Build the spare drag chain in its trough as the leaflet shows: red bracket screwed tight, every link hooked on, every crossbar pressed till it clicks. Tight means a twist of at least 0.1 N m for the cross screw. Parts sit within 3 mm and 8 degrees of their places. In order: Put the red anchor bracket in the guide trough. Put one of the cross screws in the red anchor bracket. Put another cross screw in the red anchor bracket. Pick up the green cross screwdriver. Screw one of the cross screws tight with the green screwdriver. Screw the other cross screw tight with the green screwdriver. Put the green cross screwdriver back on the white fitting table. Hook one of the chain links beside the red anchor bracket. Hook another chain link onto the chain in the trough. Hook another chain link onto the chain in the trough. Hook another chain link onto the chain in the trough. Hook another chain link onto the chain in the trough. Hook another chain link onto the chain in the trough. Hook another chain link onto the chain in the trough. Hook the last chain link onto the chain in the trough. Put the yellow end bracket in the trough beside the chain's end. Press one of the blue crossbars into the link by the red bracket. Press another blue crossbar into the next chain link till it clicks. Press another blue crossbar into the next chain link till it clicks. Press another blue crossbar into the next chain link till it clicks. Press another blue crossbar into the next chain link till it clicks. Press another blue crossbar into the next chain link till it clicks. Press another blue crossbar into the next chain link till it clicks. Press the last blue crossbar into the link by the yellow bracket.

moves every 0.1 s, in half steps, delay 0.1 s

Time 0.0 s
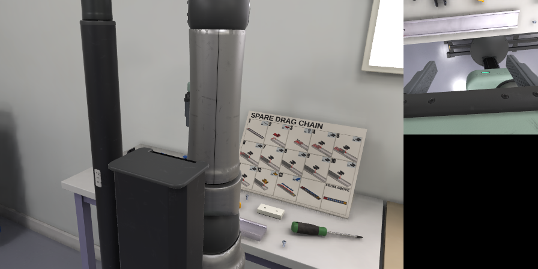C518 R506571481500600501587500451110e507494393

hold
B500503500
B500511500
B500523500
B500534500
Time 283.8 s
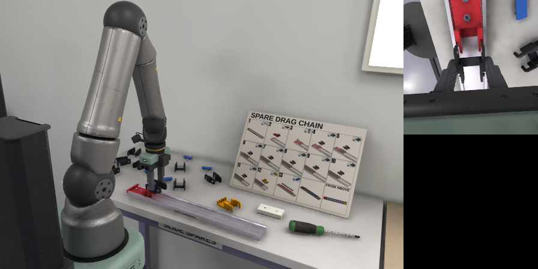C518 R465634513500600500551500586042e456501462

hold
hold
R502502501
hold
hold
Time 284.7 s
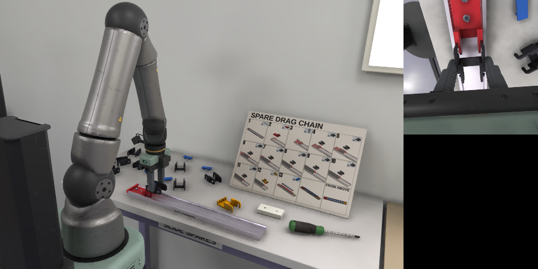C518 R465635513500600500550500586042e457502463

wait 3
R498500499
hold
R500502500
R500504500
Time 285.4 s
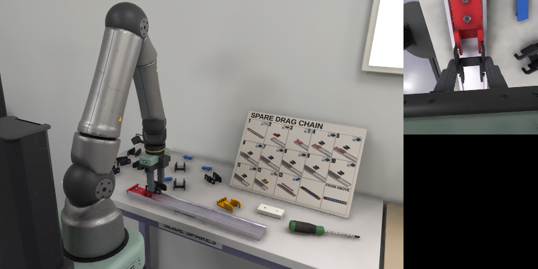C518 R465635513500600500550500586042e457502463

R500504500
R501506498
R503508499
R502510501
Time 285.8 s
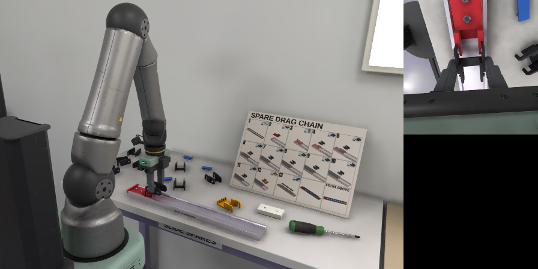C518 R465636513500600500550500586042e457502465

R500508500
R499508502
R499510502
R501510503
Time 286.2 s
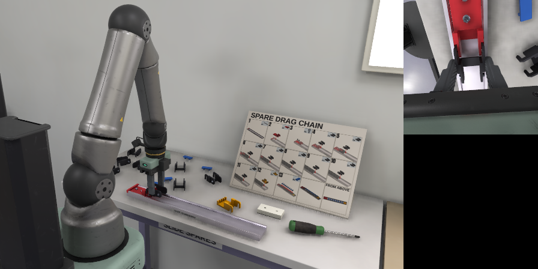C518 R465638513500600500550500586042e458503467

R500508500
R500506500
R500504500
R500504500
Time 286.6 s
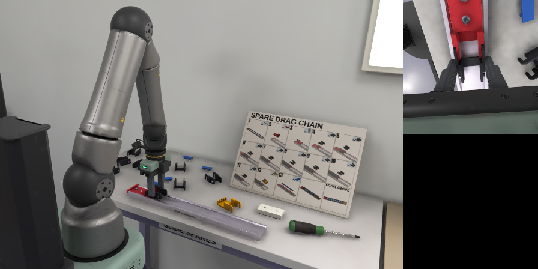C518 R465640513500600500550500586042e459504468

R501504498
R501506498
hold
R500504500
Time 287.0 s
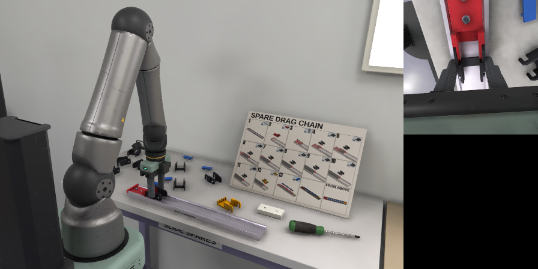C518 R465641513500600500550500586042e459504468

hold
R500500500
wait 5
R500500500500500500515
R502500501500500500512
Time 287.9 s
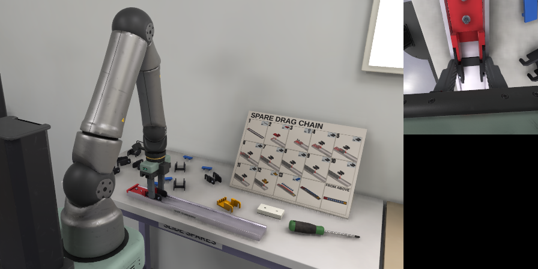C518 R465641513500600500550500586042e459504469

hold
hold
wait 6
R500490500
R498476503
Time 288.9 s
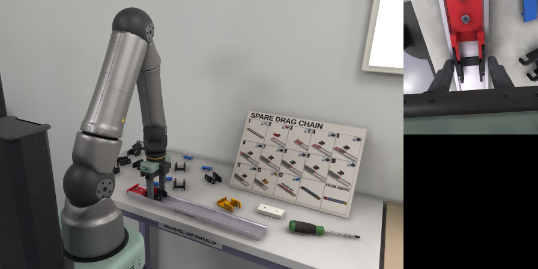C518 R465640513500600500550500586054e459504468

R494458515500502500500
R489446533500506500500
R482452545500518500500
R475466552499528502500
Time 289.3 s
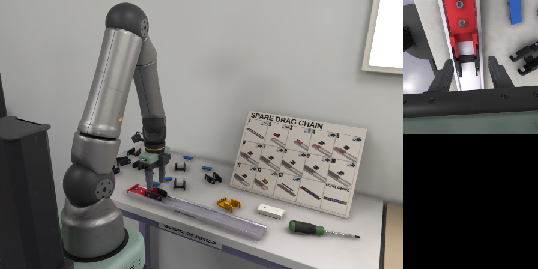C518 R464631518500600500554500584054e455501463

R478478552499534502500
R484484548500536500500
R487488543500536500500
R488490541500536500500
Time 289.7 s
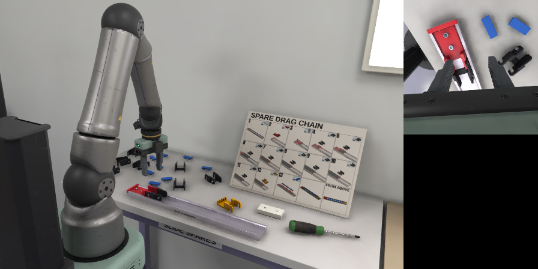C518 R459626529499600500574500567054e453502468

R487492539500536500500
R488494537500534500504
R487496536500534500500
R488500534500536500497
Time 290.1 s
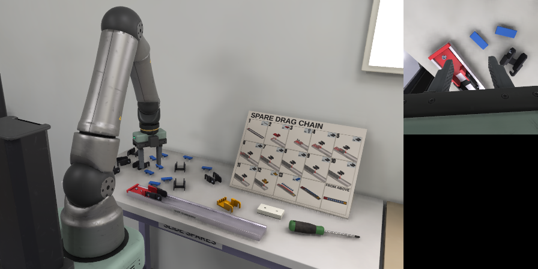C518 R457625537499600500589501545058e452504473

R488500534500536500500
R489500535501536498500
R488500534503534499500
R485500535502534501500
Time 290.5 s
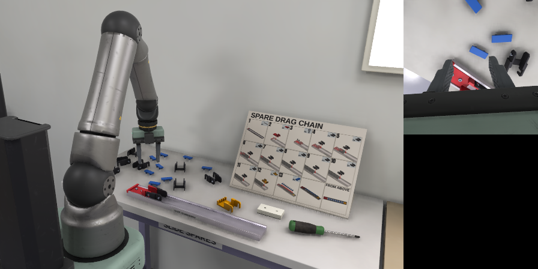C518 R454625545500600500598500519056e449507478

R487500536500536500500
R488500537500536500505
R487500539500534500500
R487498539500534500500
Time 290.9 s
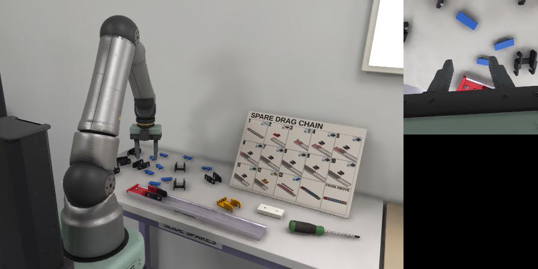C518 R450625554500600500599500488061e447510484

R485500540500536500497
R486500538500536500500
R485502540500534500500
R483502543502534501500
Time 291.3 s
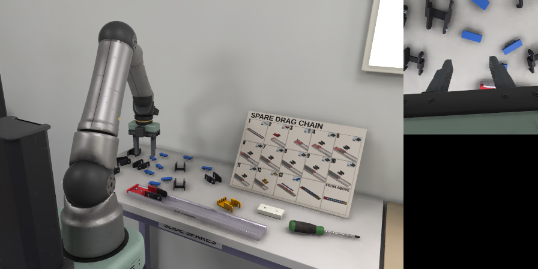C518 R447625562500600500594500465058e444514490

R480504548502536501500
R481506554500534500500
R479512557500526500500
R481516554501516498500
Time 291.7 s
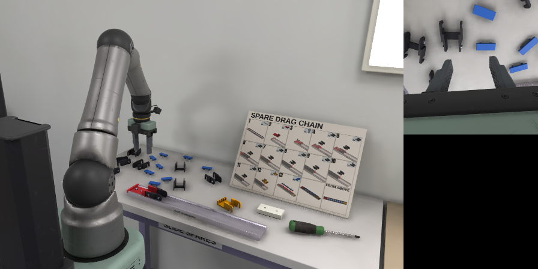C518 R443626573500600500581500442058e440521498

R485516535501508498500
R492512514
R497508505
R497506505
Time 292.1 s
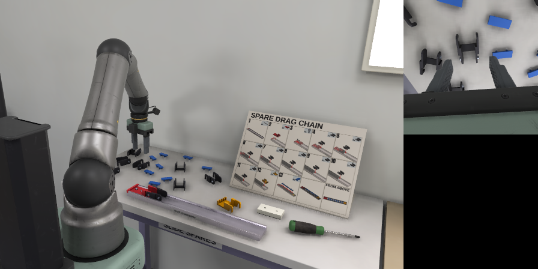C518 R440629579501600500578500437058e439525502

R497504505
R501502503
hold
hold
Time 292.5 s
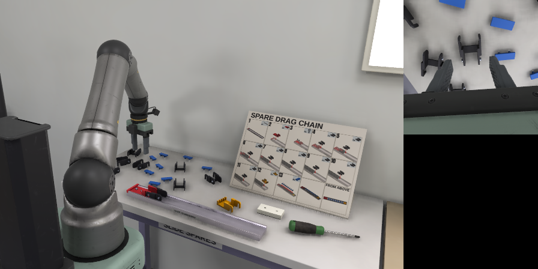C518 R440630580500600501578500437058e439525503

hold
R498510499500500500503
R497520498500500500497
R497532498
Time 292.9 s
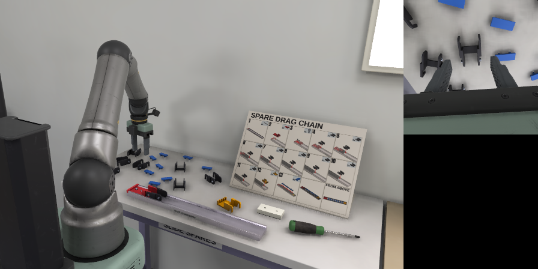C518 R440633580500600501578500437055e438526503

R498540499
R500542500
R502540501
R503528499
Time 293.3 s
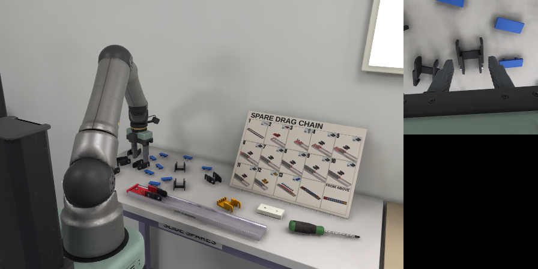C518 R440641580500600500578500437055e438530506

R503516499
R500510500
R499508502
R499506502
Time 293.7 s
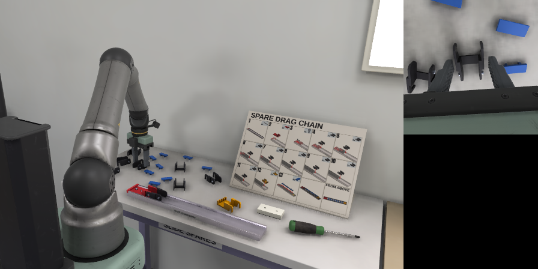C518 R440644580500600500578500437055e438531508

hold
hold
R500500500
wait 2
R500500500500500500460
R500500500500500500460
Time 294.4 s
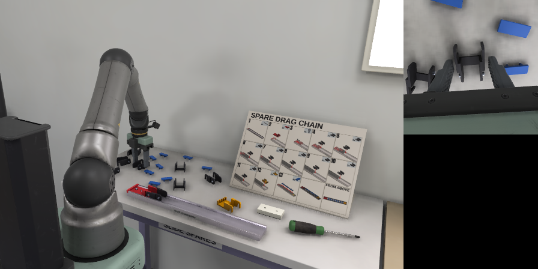C518 R440644580500600501578500437054e438532508

R500500500500500500460
R500500500500500500490
R500500500500500500490
R500500500500500500490
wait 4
R501490498
R502478497
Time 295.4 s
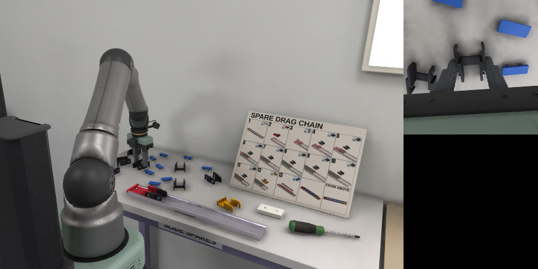C518 R440643580500600501578500437042e438531507

R507460483500498500500
R513448468500492500500
R522450453499482502500
R528462442499470502500
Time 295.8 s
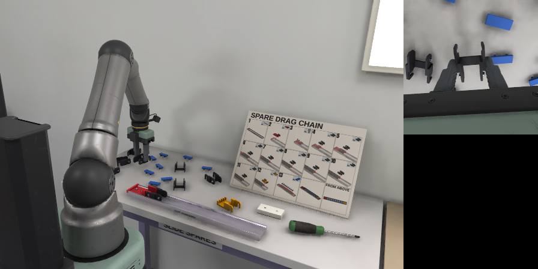C518 R443633573500600501582501443042e441523500

R530476443498464499500
R526482450498464499500
R520488456500466500500
R518492455500466500500
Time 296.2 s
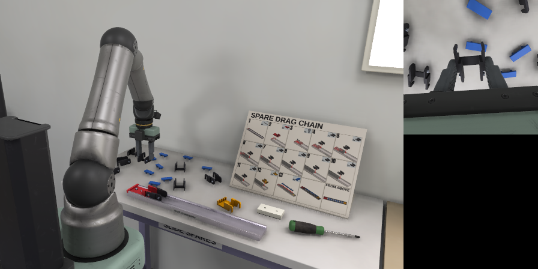C518 R449629562500600501594500467042e445515491

R517494457500464500500
R520496461498464499500
R518496460498464499500
R516494459499464502500
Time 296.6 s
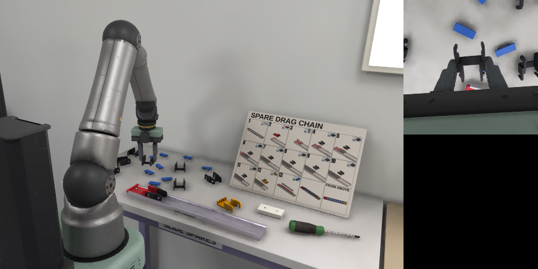C518 R453628553500600501600500495042e449511484

R520496461500466500500
R523498460500466500500
R520496461500464500500
R518496460500464500500
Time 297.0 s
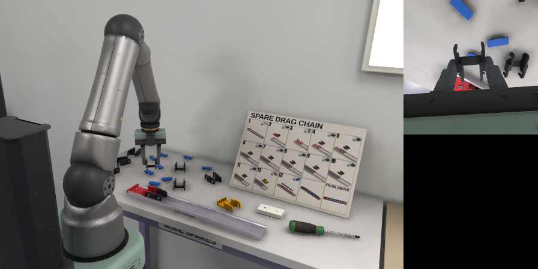C518 R457627544500600501598500522042e452507478

R518496460498466499500
R518496460498466499500
R519498462500464500500
R519500462499464502500
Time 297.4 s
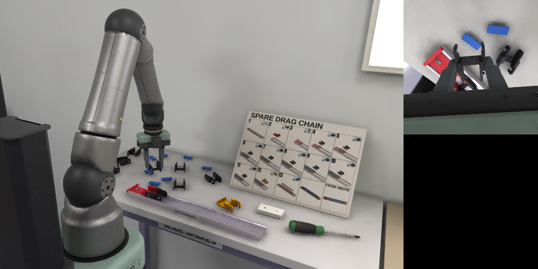C518 R461626535500600501588500548042e454504471

R521502459499466502500
R520504456500466500500
R521504454500464500500
R521502450500464500500
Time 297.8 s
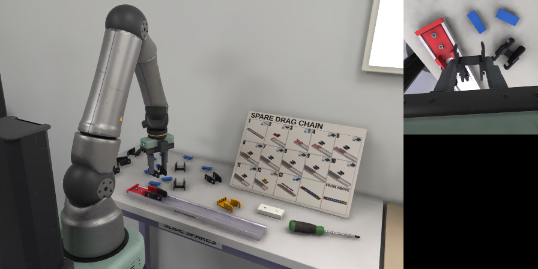C518 R467627524499600500569501572042e456502465

R525506443500466500500
R527510440500466500500
R528518438498474499500
R526522441498486499500
